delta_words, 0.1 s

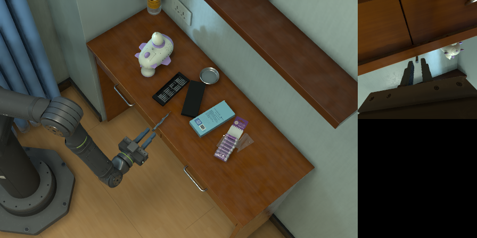R -38 1696 783, 63 0 78, -78 0 63, 20. Camera 1701, 4 89 45, 100 -4 0

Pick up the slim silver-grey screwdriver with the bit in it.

R right 11 away 12 tipaway 0
